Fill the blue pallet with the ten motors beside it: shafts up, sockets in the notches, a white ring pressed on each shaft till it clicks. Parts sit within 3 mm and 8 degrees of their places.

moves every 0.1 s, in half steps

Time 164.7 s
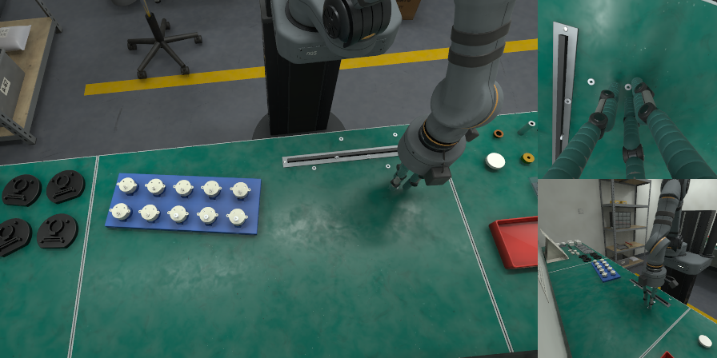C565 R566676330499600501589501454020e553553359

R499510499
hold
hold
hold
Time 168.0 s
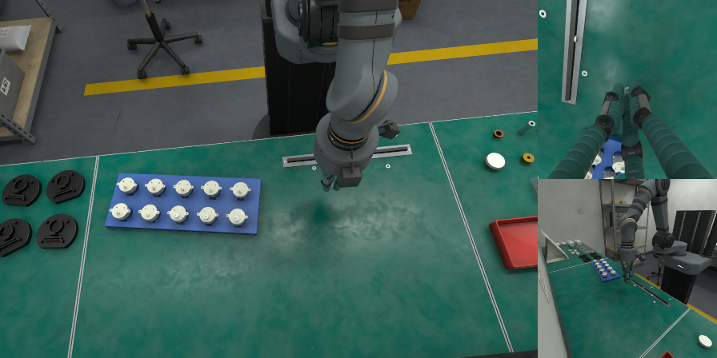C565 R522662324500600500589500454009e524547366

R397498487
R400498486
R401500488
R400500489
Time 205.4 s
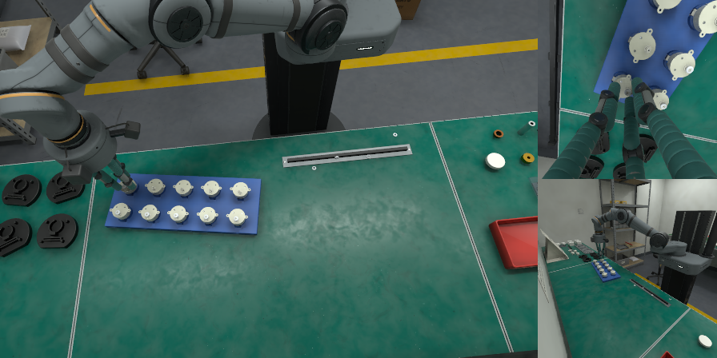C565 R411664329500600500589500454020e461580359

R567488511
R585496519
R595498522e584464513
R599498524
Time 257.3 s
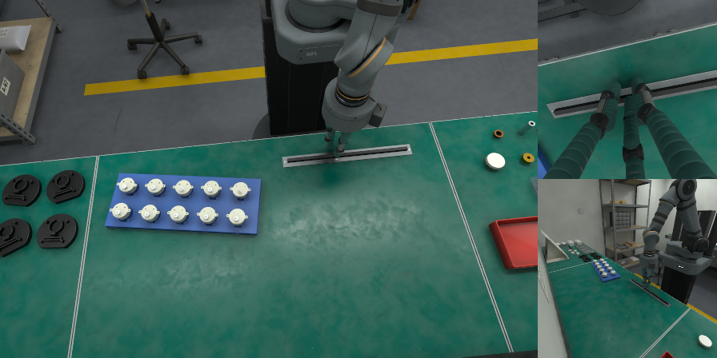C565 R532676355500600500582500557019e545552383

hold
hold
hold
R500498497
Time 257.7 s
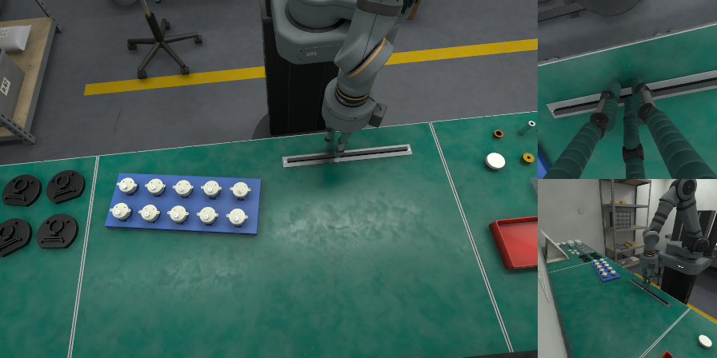C565 R532676355500600500582500557019e545552383

R500494494
R499494489
R500496482
R501498474
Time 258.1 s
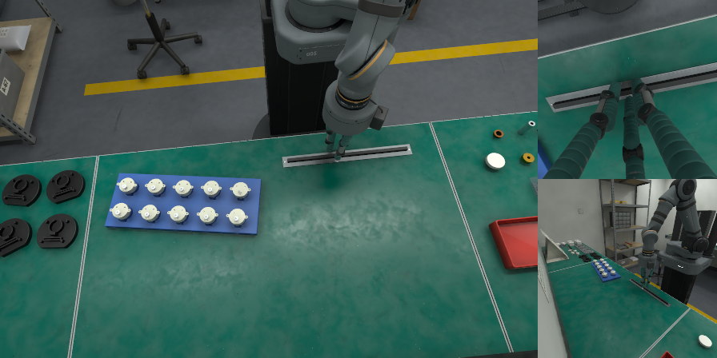C565 R532675352500600500582500557019e545552382

R499498467
R500500470
R500502476
R500504484
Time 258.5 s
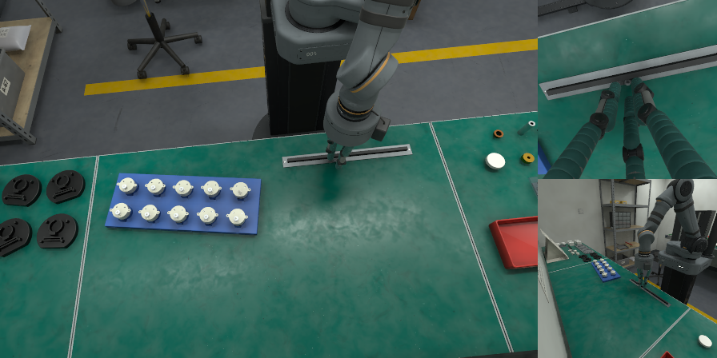C565 R532675346500600500582500557019e545553378

R501504493
R500502497
hold
hold
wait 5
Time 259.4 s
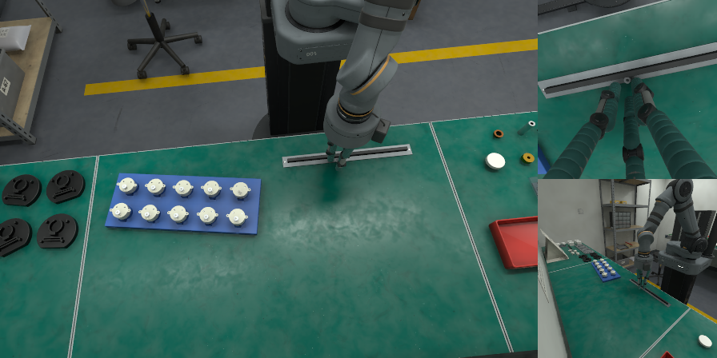C565 R532676345500600500582500557019e544554377

R501504499
R504510498
R504512498
R503512500500500500496
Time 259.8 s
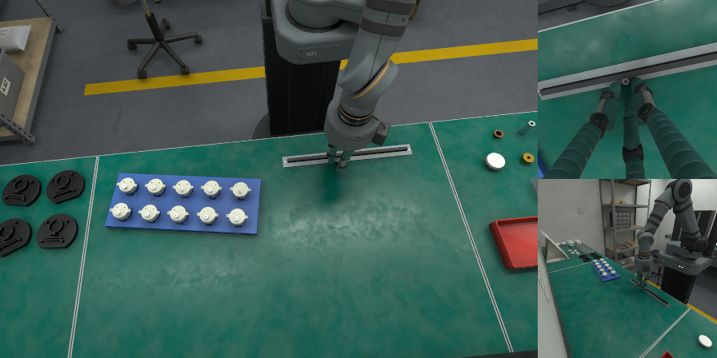C565 R533677345500600500582500557019e544555376

R500508500
R500506500500500500493
hold
R500502503
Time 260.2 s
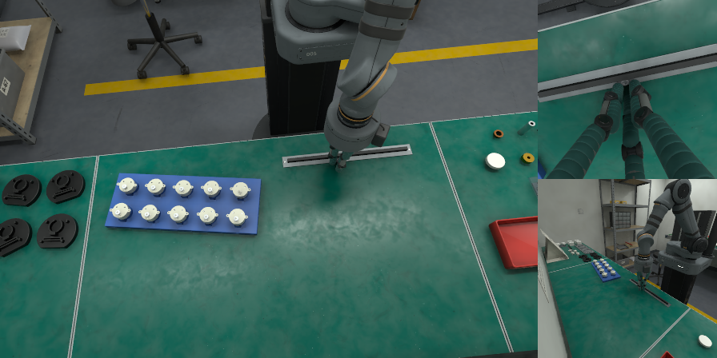C565 R533679345500600500582500557011e544556375

hold
hold
hold
R501502501500500500505
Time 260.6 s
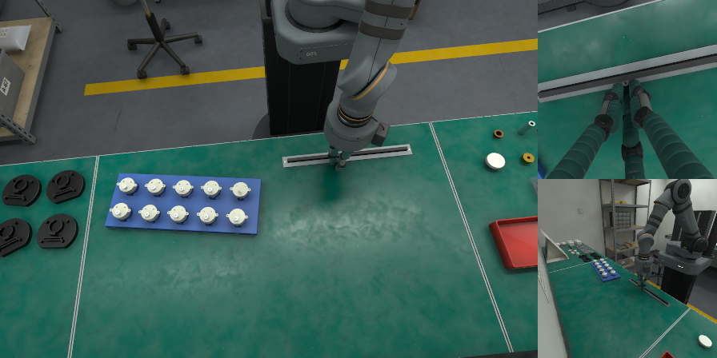C565 R533679345500600500582500557011e544555375

R500502503
R500500503
hold
hold
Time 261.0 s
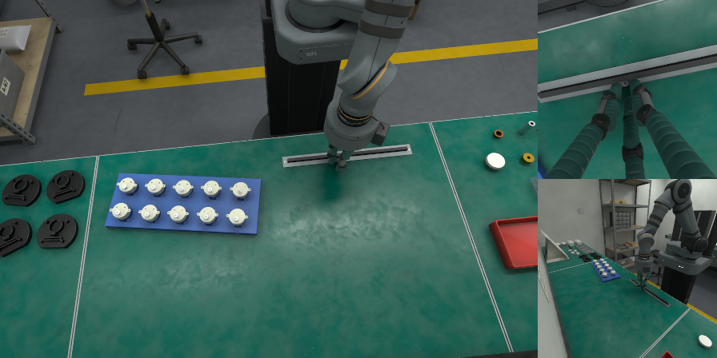C565 R533678345500600500582500557016e544555376

R500502503
R499502504
hold
R499502504
hold
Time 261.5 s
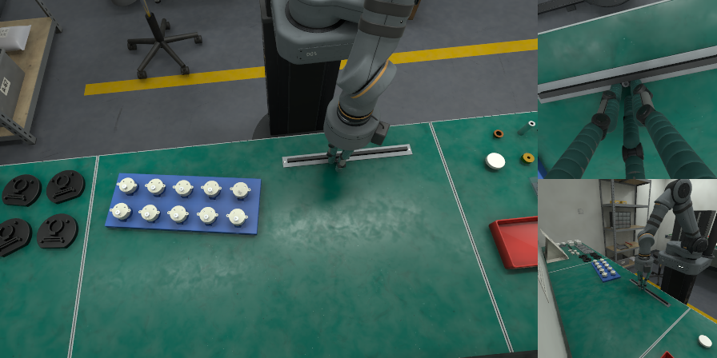C565 R533678346500600500582500557016e544555376

R499502504500500500494
hold
hold
R500502503
hold
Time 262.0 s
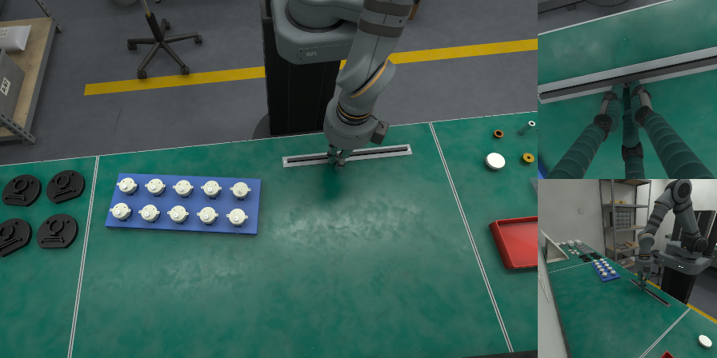C565 R533679346500600499582500557012e544555376

hold
R501502501
R501500499
R501500493
R501500487
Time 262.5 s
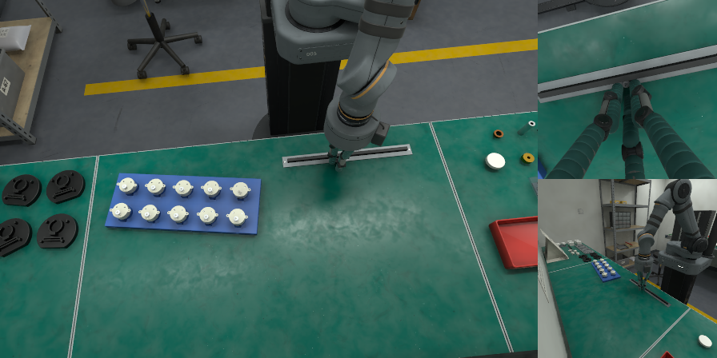C565 R533679345500600500582500557012e544555376

R502500483
R502500480
R502502480
R502502483
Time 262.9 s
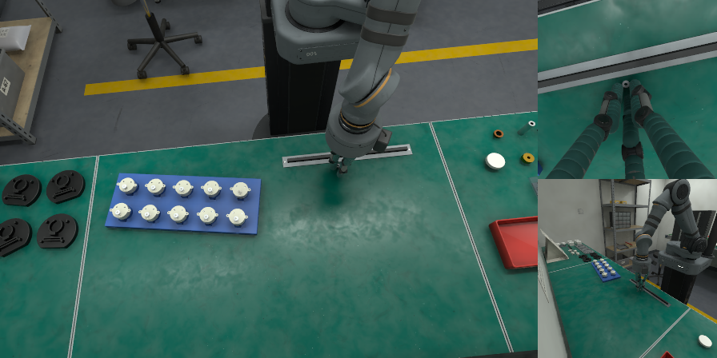C565 R533679342500600500582500557012e544556373

R499502489
R500502494
hold
hold
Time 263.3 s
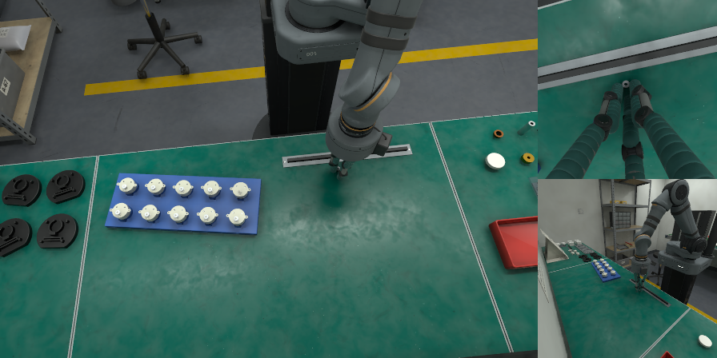C565 R533679340500600500582500557012e544557372

Re503506505
hold
R500500500
R499500499500500500506
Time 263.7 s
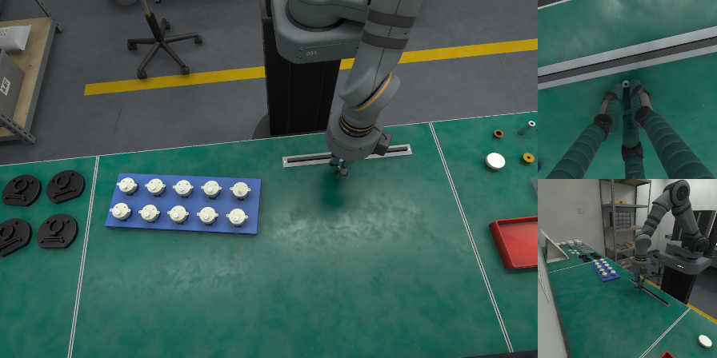C565 R533679340500600500582500557012e544558373

hold
hold
hold
hold
R499498504
